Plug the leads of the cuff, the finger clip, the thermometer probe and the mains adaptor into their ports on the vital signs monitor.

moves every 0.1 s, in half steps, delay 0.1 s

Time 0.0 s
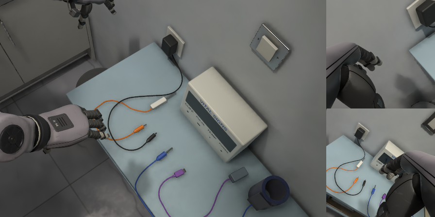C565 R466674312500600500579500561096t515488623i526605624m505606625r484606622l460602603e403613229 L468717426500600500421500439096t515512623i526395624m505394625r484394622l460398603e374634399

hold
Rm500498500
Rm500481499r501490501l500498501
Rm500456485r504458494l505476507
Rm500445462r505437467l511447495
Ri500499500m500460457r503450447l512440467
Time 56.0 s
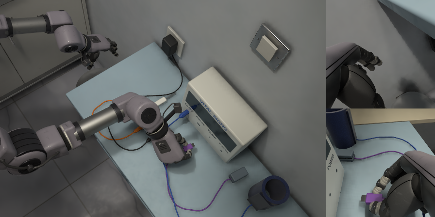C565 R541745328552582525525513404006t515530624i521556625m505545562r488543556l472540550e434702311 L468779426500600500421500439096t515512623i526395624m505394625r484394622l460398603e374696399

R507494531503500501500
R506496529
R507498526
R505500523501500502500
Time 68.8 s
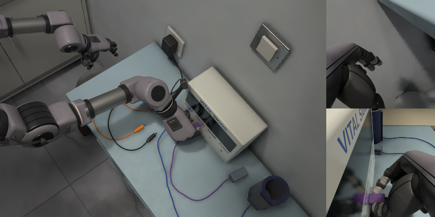C565 R548744345550583526538507408006t510530624i521557625m505545563r488543556l472540550e440694324 L468779426500600500421500439096t515512623i526395624m505394625r484394622l460398603e374696399

Rt501500500i500501500
R499502498t500498500i500502500
Rt502494500i501508500m500499503r500499503l500499502
R499500498t503491500i501511500m500498507r500497506l501498505
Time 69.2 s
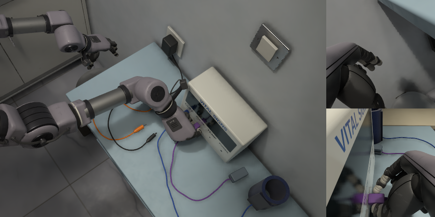C565 R548744344550583526538507408009t511528624i522559625m505545563r488543556l472540551e440694324 L468779426500600500421500439096t515512623i526395624m505394625r484394622l460398603e374696399

R496490498t503494500m500498507r500497507l501498506
R493482497t502498500m500499507r500499506l500498505
R494476494t501501500r500500504l500499504
R494474494m500500503r500500503
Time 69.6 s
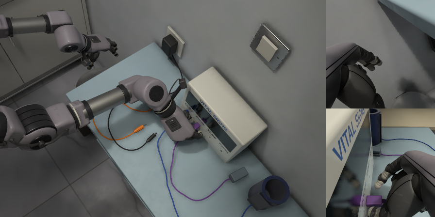C565 R547741344550583526538507408020t514522624i522569625m505543572r489540564l473538557e439695323 L468779426500600500421500439096t515512623i526395624m505394625r484394622l460398603e374696399

R490476492
R489480490l500500501
R494488494
R499496498
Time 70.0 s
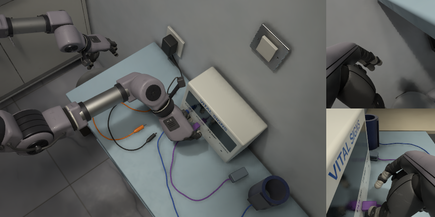C565 R545737342550583526538507408019t514523624i522569625m505543574r489540566l473537559e437698321 L468779426500600500421500439096t515512623i526395624m505394625r484394622l460398603e374696399

hold
hold
R493498500
R484498501
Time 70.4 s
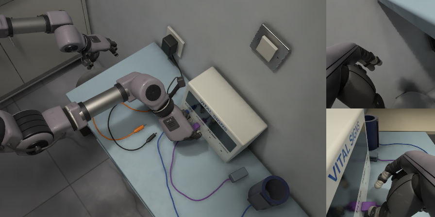C565 R545736342550583526538507408019t514523624i522569625m505543574r489540566l473537560e437698320 L468779426500600500421500439096t515512623i526395624m505394625r484394622l460398603e374696399

R477500500
R472498501
R468498501
R463498501502500499500
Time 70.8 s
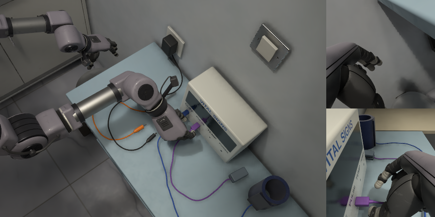C565 R540735342550583526538507408019t514523624i522569625m505543574r489540566l473537560e433701319 L468779426500600500421500439096t515512623i526395624m505394625r484394622l460398603e374696399

R457500503
R453502503503502501500
R451504504
R449506505
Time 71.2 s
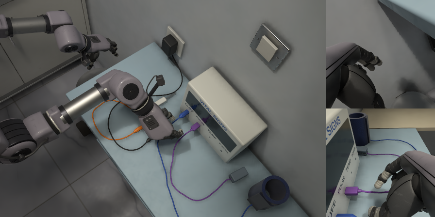C565 R530735343550582527537508407019t514523624i522569625m505543574r489540566l473537560e425705317 L468779426500600500421500439096t515512623i526395624m505394625r484394622l460398603e374696399

R449508505
R448510504502500499500
R450512503
R452514502503500501500
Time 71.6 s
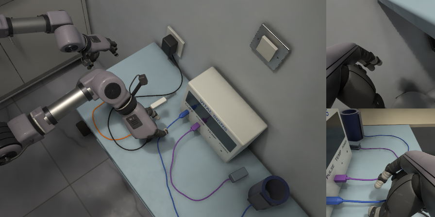C565 R518737344551582528537509407019t514523624i522569625m505543574r489540566l473537560e415709316 L468779426500600500421500439096t515512623i526395624m505394625r484394622l460398603e374696399

R455516504
R461520505
R465522505502502499500
R468522506
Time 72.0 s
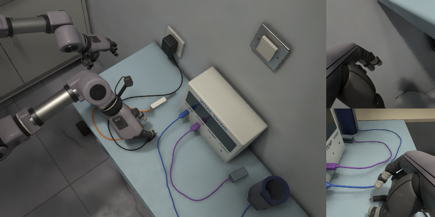C565 R509741344550582528537510407019t514523624i522569625m505543574r489540566l473537560e405712316 L468779426500600500421500439096t515512623i526395624m505394625r484394622l460398603e374696399

R476524503
R483524503
R488526503
R491526501502500499500
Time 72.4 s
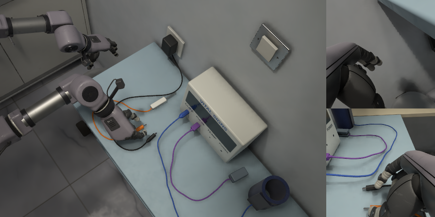C565 R504746345551581529536510407019t514523624i522569625m505543574r489540566l473537560e400713316 L468779426500600500421500439096t515512623i526395624m505394625r484394622l460398603e374696399

R494524501
R497520502
R498512501
R498504501501500502500
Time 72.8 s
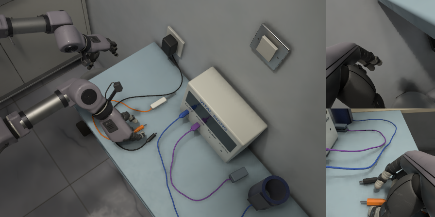C565 R503751346551581529536511407019t514523624i522569625m505543574r489540566l473537560e398713316 L468779426500600500421500439096t515512623i526395624m505394625r484394622l460398603e374696399

hold
hold
R500502500
R499506498
R501512497
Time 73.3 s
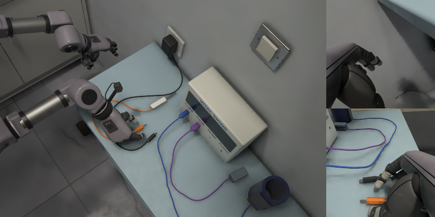C565 R502751346551581530536511407019t514523624i522569625m505543574r489540566l473537560e398713316 L468779426500600500421500439096t515512623i526395624m505394625r484394622l460398603e374696399

R501514497
R501512497
R498510497
R499504498
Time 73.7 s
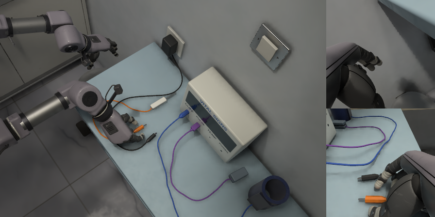C565 R502754345551581530536511407019t514523624i522569625m505543574r489540566l473537560e398713315 L468779426500600500421500439096t515512623i526395624m505394625r484394622l460398603e374696399

hold
hold
Rt501502500i500498500
Rt501504500i500496500
hold
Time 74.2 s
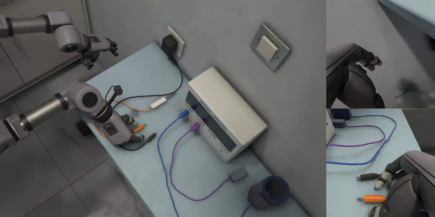C565 R502755345551581530536511407017t515524624i522568625m505543574r489540566l473537560e398713315 L468779426500600500421500439096t515512623i526395624m505394625r484394622l460398603e374696399

Rt500503500i500496500
Rt500503500i500496500
Ri500496500
Rt500503500i500496500
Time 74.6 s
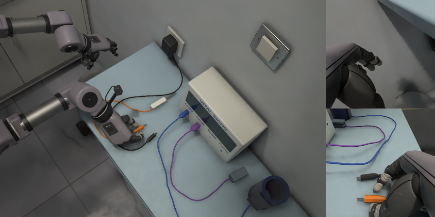C565 R502755345551581530536511407011t515528624i522563625m505543574r489540566l473537560e398713315 L468779426500600500421500439096t515512623i526395624m505394625r484394622l460398603e374696399

Rt500503500i500496500
Rt500503500i500496500
Rt500503500i500496500
Rt500503500i500496500
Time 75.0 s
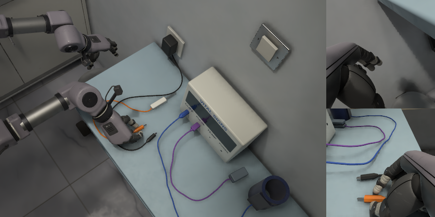C565 R502755345551581530536511407005t515531624i521558625m505543574r489540566l473537560e398713315 L468779426500600500421500439096t515512623i526395624m505394625r484394622l460398603e374696399

Rt500503500i500496500
Rt500499500
Rt501511497i499488495m500500499r500500499l500500499
Rt502524491i498478488m500500497r500500497l500500497
